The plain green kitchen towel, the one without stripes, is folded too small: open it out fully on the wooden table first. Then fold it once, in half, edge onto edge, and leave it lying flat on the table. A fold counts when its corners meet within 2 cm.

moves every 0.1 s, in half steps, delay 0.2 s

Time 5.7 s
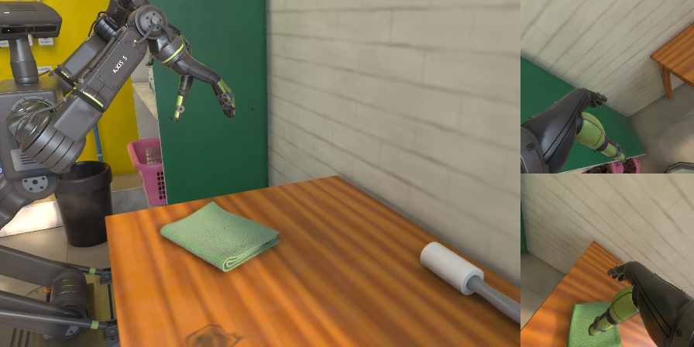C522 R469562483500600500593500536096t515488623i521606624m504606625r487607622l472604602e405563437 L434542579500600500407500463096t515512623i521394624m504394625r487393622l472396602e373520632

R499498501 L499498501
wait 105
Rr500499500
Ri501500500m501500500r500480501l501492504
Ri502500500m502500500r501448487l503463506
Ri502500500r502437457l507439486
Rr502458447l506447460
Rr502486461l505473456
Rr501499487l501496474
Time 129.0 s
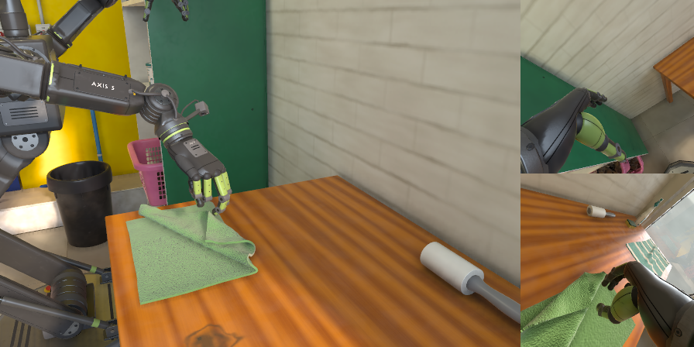C522 R476598439500600500578500437034t515522624i524571626m506571625r490540566l479539560e387529428 L434511579500600500407500463096t515512623i521394624m504394625r487393622l472396602e373489632

R501500510500536500500
R501500507500536500500
R501500507500536500500
R501500510499536501500i500501500
R501500510499536501500
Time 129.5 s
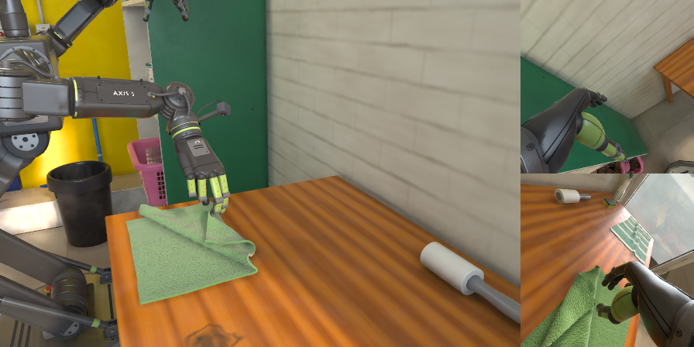C522 R476599441500600500551500414035t515522624i524571626m506572625r490540566l479539559e394540430 L434511579500600500407500463096t515512623i521394624m504394625r487393622l472396602e373489632

R503500509499532499500
R500500506499520499500
R497498503500508500500
hold
hold
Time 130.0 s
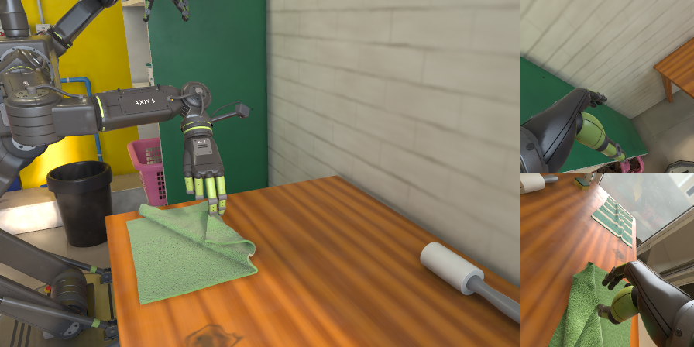C522 R477600443500600500524500403036t515522624i524572626m506572625r490540566l479539559e401551434 L435511579500600500407500463096t515512623i521394624m504394625r487393622l472396602e373489632

hold
hold
R510528502500516500500
R521556502500530500500
R520560503499524501500
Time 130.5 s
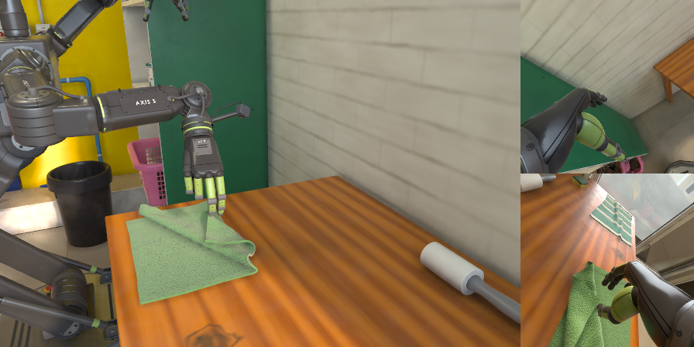C522 R477601443500600500522500402036t515522624i524572626m506572625r490540566l479539559e401551434 L434511579500600500407500463096t515512623i521394624m504394625r487393622l472396602e373489632

R510548502497514500500
R503536500499506499500
R497530500
R496518501
R499508501
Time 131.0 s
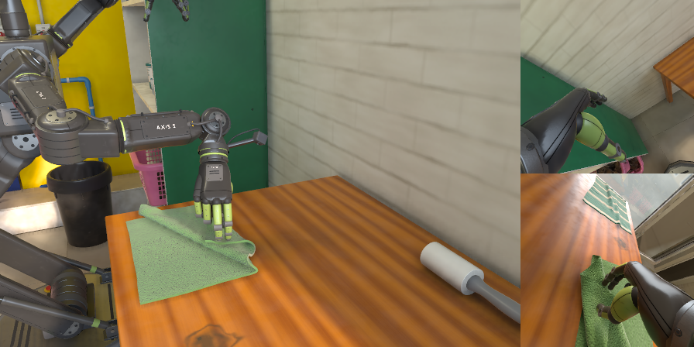C522 R481615443500600500506500400036t515522624i524572626m506572625r490540566l479539559e408562442 L435511579500600500407500463096t515512623i521394624m504394625r487393622l472396602e373489632

hold
hold
Rt500504500i500494500m500495500
hold
Rt500504500i500494500m500495500
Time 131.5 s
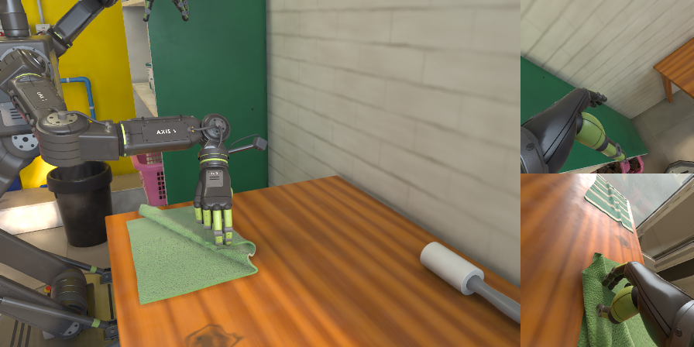C522 R481618443500600500506500400036t515522624i524572626m506572625r490540566l479539559e408563442 L434511579500600500407500463096t515512623i521394624m504394625r487393622l472396602e373489632

Rt500503500i500494500m500495500
Rt500503500i500494500m500495500
Rt500503500i500494500m500495500
Rt500504500i500494500m500495500
Rt500504500i500494500m500495500
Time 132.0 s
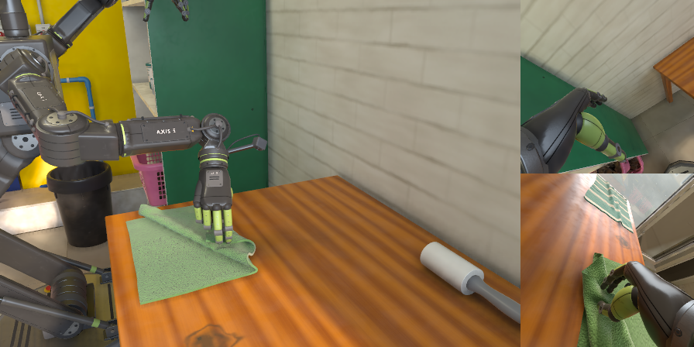C522 R481617443500600500506500400021t515527624i524562626m506564625r490540566l479539559e408563442 L434511579500600500407500463096t515512623i521394624m504394625r487393622l472396602e373489632

Rt500504500i500493500m500495500
Rt500504500i500493499m500495499
Rt500504500i500493499m500495500
Rt500505500i499494499m500495500
Rt500505500i499495499m500496500
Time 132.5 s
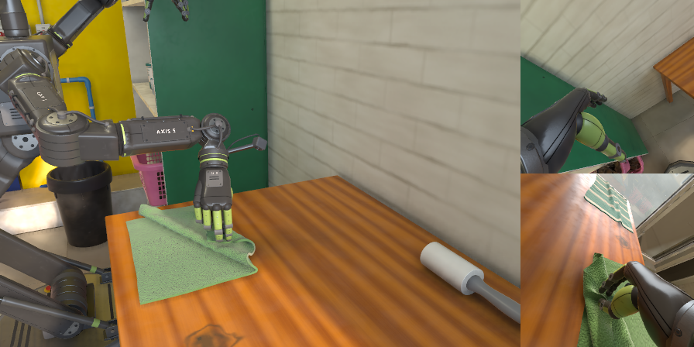C522 R481617443500600500506500400009t515532624i524554626m506557625r490540566l479539559e408563442 L434511579500600500407500463096t515512623i521394624m504394625r487393622l472396602e373489632

Rt500506500m500495500
Rt500507500m500495500
Rt500508499m500495500
Rt501508498m500497498
Rt501513496i498494498m500494497r500500497l500500498
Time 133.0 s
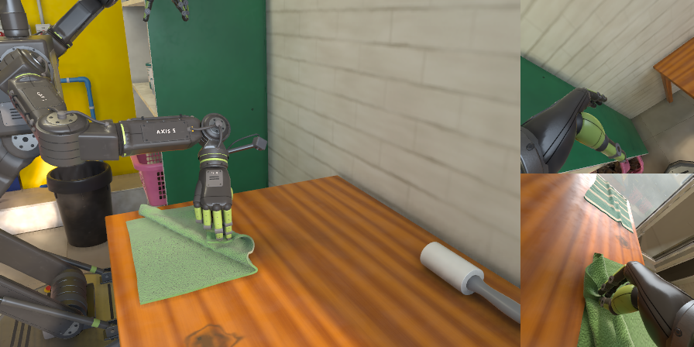C522 R481617443500600500506500400001t515535626i524550626m506551627r490540566l479539560e408563442 L434511579500600500407500463096t515512623i521394624m504394625r487393622l472396602e373489632

Rl501500497
Rr500500497
Ri498494498r500500497l501501497
Rr500500497
Rr500500497l500500498
Rr500500497l500500498
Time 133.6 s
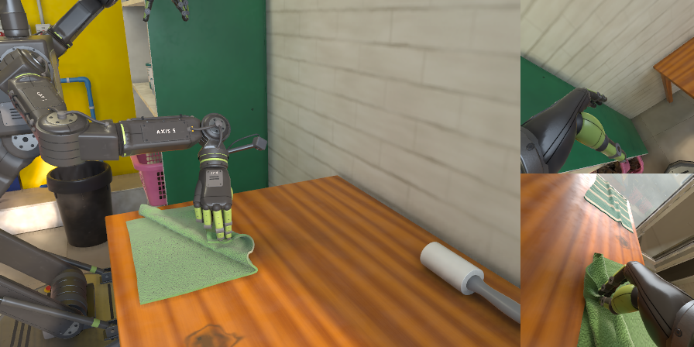C522 R481617443500600500506500400000t515535626i524549625m507550626r490540562l479540556e408563442 L434511579500600500407500463096t515512623i521394624m504394625r487393622l472396602e373489632

Rr500501498
R496496501l500501498
Rr499501499
R497496500r499501499l500501499
hold
Rr500501499
hold
R496490498
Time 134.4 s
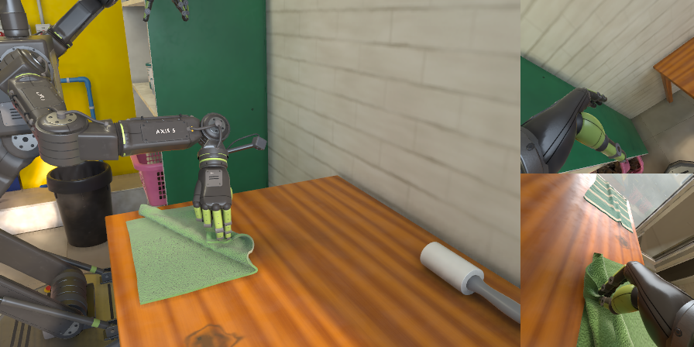C522 R481617443500600500506500400000t515535626i524549625m507550626r490542558l478541552e408563442 L434511579500600500407500463096t515512623i521394624m504394625r487393622l472396602e373489632

R492478494
R489470491
R489466488
R492472491
R493482496
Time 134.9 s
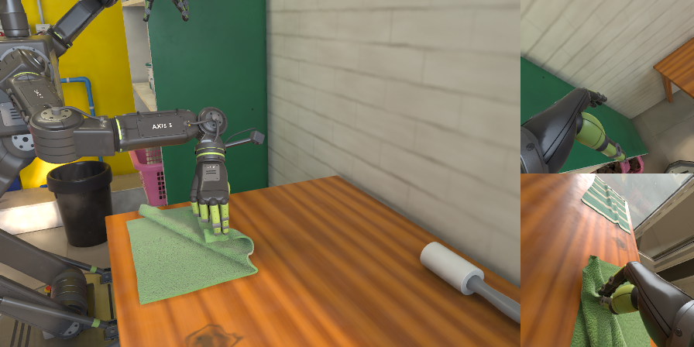C522 R480613441500600500506500400000t515535626i524549625m507550626r490542557l478541552e406561440 L434511579500600500407500463096t515512623i521394624m504394625r487393622l472396602e373489632

R496488498
R497494500
hold
hold
R482482481500496500500
R467466462500490500500
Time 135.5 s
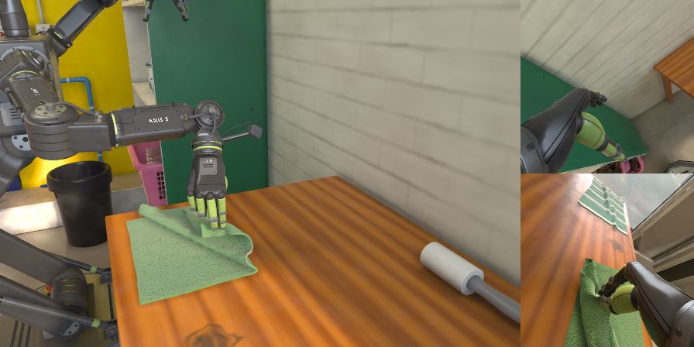C522 R479610440500600500506500400000t515535626i524549625m507550626r490542557l478541552e405558439 L434511579500600500407500463096t515512623i521394624m504394625r487393622l472396602e373489632

R461460454500488500500
R463462455500486500500
R463470455501486499500
R461482454500486500500
R459494451500484500500e454416489
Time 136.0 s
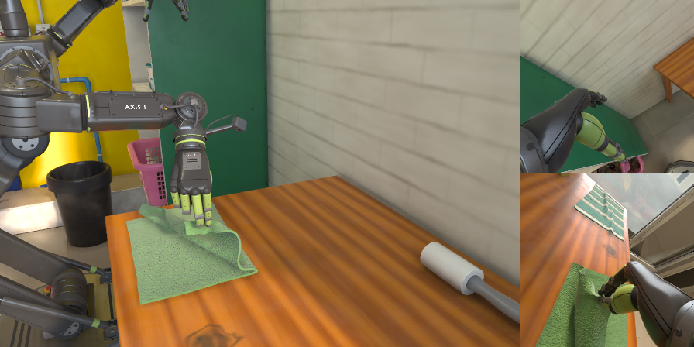C522 R472603431500600499515499401000t515535626i524549625m507550626r490542557l478541552e396544431 L434511579500600500407500463096t515512623i521394624m504394625r487393622l472396602e373489632

R457504452501482501500
R461514457500484500500
R466526461500486500500
R471534467500488500500
R475536471500488500500
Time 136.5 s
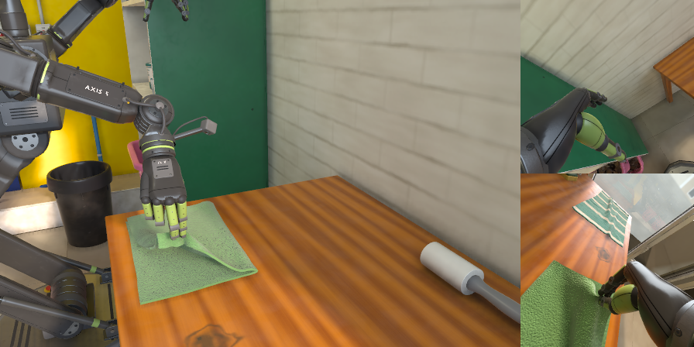C522 R461603418500600500530500405000t515535626i524549625m507550626r490542557l478541552e385523428 L434511579500600500407500463096t515512623i521394624m504394625r487393622l472396602e373489632

R483524483500492500500
R492510491
hold
hold
hold
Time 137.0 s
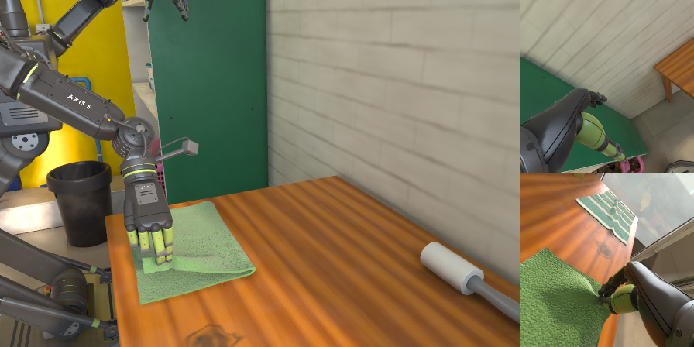C522 R456611411500600500538500407000t515535626i524549625m507550626r490542557l478541552e383520428 L434511579500600500407500463096t515512623i521394624m504394625r487393622l472396602e373489632

hold
R496502496
R495508489
R495510486
R495508486
R496506490
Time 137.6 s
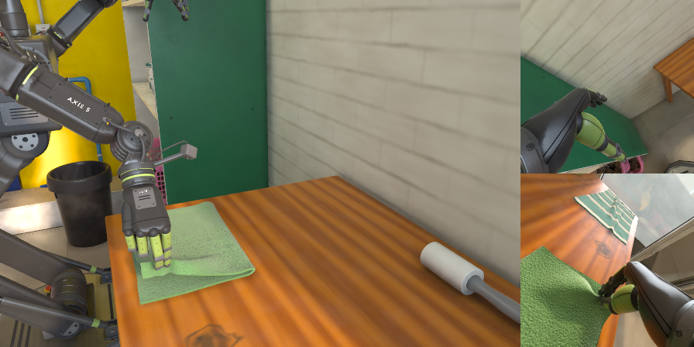C522 R456612409500600500538500407000t515535626i524549625m507550626r490542557l478541552e383520428 L434511579500600500407500463096t515512623i521394624m504394625r487393622l472396602e373489632

R496504493
hold
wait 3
Rt500510497i499497499m499498498r500500501
Rt500501498i501507501m500508499r500499504l500500502
Rt500490499i500519501m500518500l500499503
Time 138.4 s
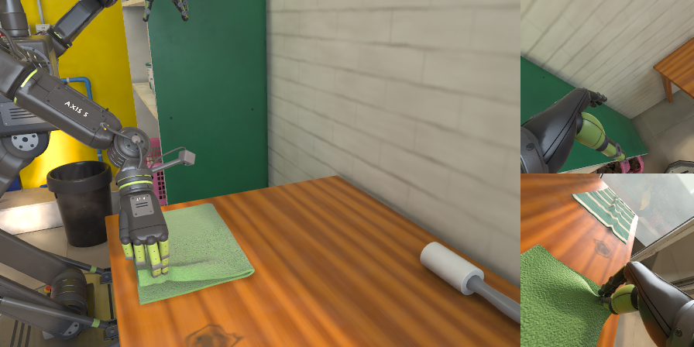C522 R455614407500600500538500407000t515535626i524549625m507550626r490542557l478541552e383521428 L434511579500600500407500463096t515512623i521394624m504394625r487393622l472396602e373489632

Rt500486499i500522500m500521500r500499507l501498506
Rt500486500i500517499
Rt500493500i499509499l500499504
Rl500500502
Rr500500501
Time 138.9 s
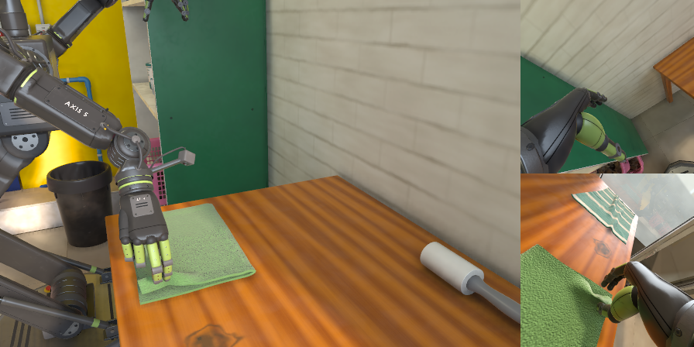C522 R455614407500600500538500407031t515524624i524569626m507571626r490541564l479539558e383521428 L434511579500600500407500463096t515512623i521394624m504394625r487393622l472396602e373489632

hold
hold
R500478503t500496500i500505500m500504500
R501442501
R503414503t500492500i500508500m500508500
R503406506
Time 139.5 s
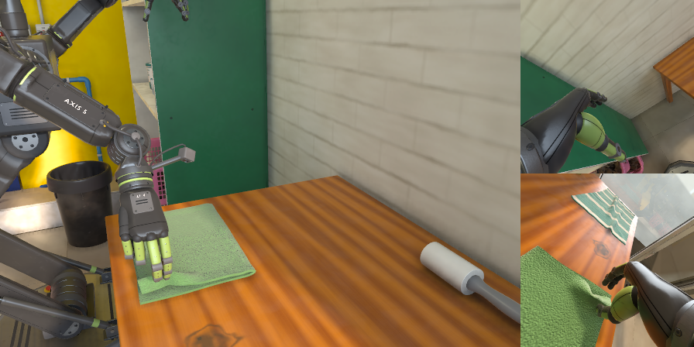C522 R455611407500600500538500407040t515519625i523575626m507575626r490541566l479539560e383520428 L434511579500600500407500463096t515512623i521394624m504394625r487393622l472396602e373489632

R503408503t500491500i500508500m500508500
R503410503
R503428503500498500500
R501460501
R500484500
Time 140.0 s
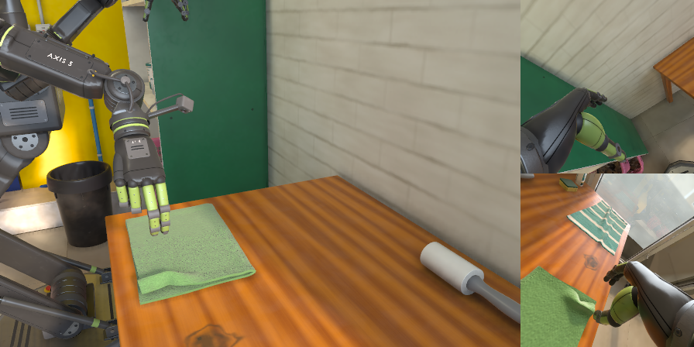C522 R456587407500600500538500407061t515509625i523585626m507585626r490541566l479539560e376510430 L434511579500600500407500463096t515512623i521394624m504394625r487393622l472396602e373489632

hold
hold
hold
R496538504500502500500t500502500m500499500
R493578507t500507500i500498500m499497499r500500498l500500498
R494594508500502500500t500505500i500497500m500495500r500499500l501500500
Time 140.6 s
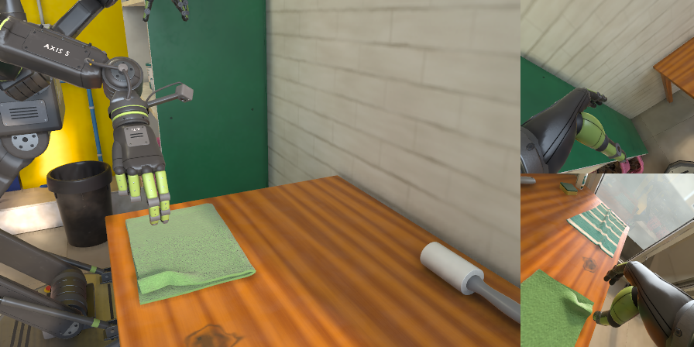C522 R457584407500600500538500408062t515508625i523585626m507585626r490541566l479539560e374508431 L434511579500600500407500463096t515512623i521394624m504394625r487393622l472396602e373489632

R494590508t500505500i500491500m500495500
R494580508t500504500i500496500m500495500r500500501l500500501
R494566506i500495500m500496500
R496548504t500501500m500498500
R497534503t500506499i500495499m500496499r500500498l500500498
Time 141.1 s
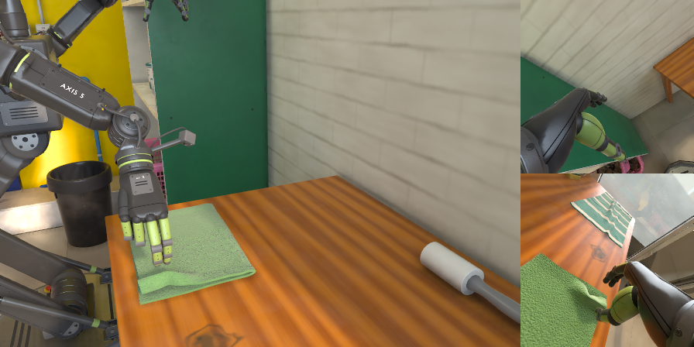C522 R455607409500600500537500407049t515515625i523579626m506579626r490540566l479539559e381517429 L434511579500600500407500463096t515512623i521394624m504394625r487393622l472396602e373489632

R499528501t500501500i500498500m500498500r500500499l501500500
R499526501500502500500m500499500r500500501
R499516501i500501500m500501500r500500501l500500501
R499506501m500501500
R499500501
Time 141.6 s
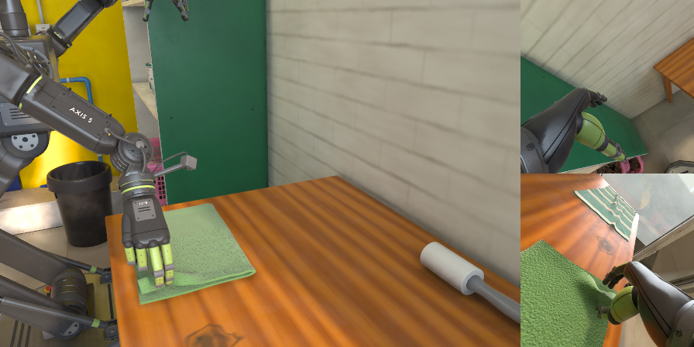C522 R455618409500600500537500407042t515518624i523575626m506575625r490540565l479539559e384523428 L434511579500600500407500463096t515512623i521394624m504394625r487393622l472396602e373489632

hold
hold
Rt500506500i500495500m500495500
hold
Ri500495500m500495500
Rt500505500i500495500m500495500
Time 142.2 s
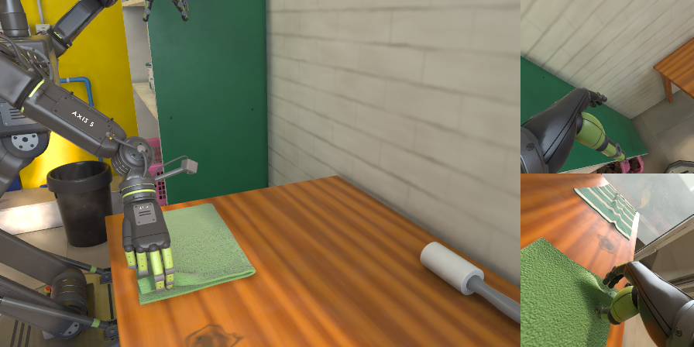C522 R455619409500600500536500407043t515518625i523576625m506576625r490540566l478539560e385524428 L434511579500600500407500463096t515512623i521394624m504394625r487393622l472396602e373489632

Rt500505500i500495500m500495500
Rt500505500i500495500m500495500
Rt500505500i500495500m500495500
Rt500505500i500495500m500495500
Rt500505500i500495500m500495500
